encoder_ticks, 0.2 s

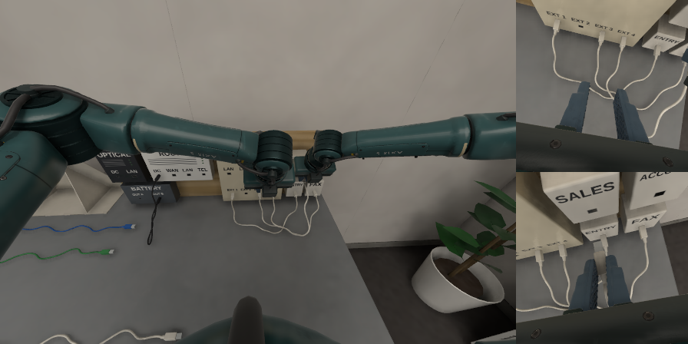R joints 110 39 -120 104 -111 58 -106, 564 -181 970, 53 -1 -85, -1 -100 1, 12. L joints 106 8 -102 102 -109 80 -83, 474 -43 1010, 53 0 -85, 0 -100 0, 30. Torso joints 391. Base. Camera 116 -4 1334, 80 -4 -60, -5 -100 0
3301,2493,685,3229,788,2705,839,12,3249,2139,891,3207,808,2957,1106,30,391,0,0,2048

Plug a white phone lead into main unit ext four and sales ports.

3278,2470,691,3166,799,2683,805,0,3271,2171,907,3249,832,2976,1108,30,391,0,0,2048
